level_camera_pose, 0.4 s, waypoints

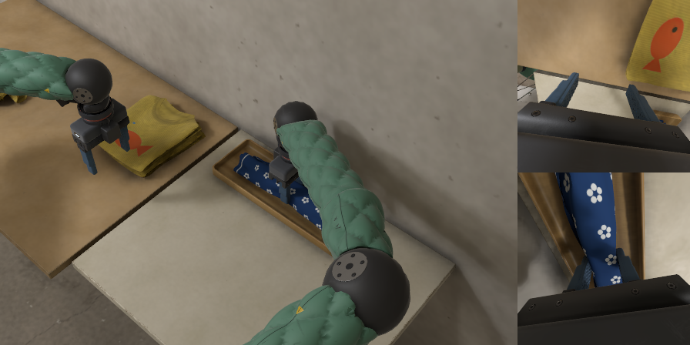R 62 1123 944, 0 100 -1, -67 -1 -75, 40. L -335 1033 970, 0 100 -1, 66 0 75, 80. Camera 1156, -1 75 67, 100 1 0
R515781486500600499433499425040 L416758492500600499566500575080

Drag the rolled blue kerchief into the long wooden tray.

R515782486500600500433500425030 L416758492500600499567501575080
